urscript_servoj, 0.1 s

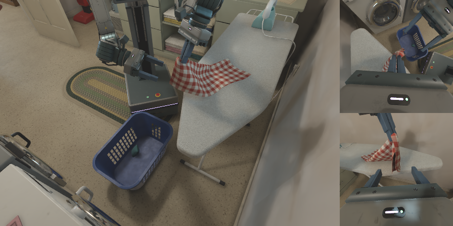R joints 41 -6 76 55 -77 126, 763 -3 993, 41 85 -32, 90 -43 0, 85. L joints 69 -7 52 21 -108 121, 804 91 1054, 16 -41 -90, -96 -29 -4, 3. Torso joints 695. Camera 1361 -78 1469, -61 12 -78, 23 97 -4
servoj([0.7219, -0.1002, 1.3333, 0.9648, -1.3359, 2.2050]) # right
rq_move(59) # right
servoj([1.2080, -0.1148, 0.8990, 0.3675, -1.8790, 2.1162]) # left
rq_move(249) # left
set_torso([0.695])

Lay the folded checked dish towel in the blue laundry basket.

servoj([0.7091, -0.1589, 1.2210, 0.9322, -1.2480, 2.1112]) # right
rq_move(94) # right
servoj([1.2086, -0.1145, 0.8973, 0.3687, -1.8790, 2.1163]) # left
rq_move(255) # left
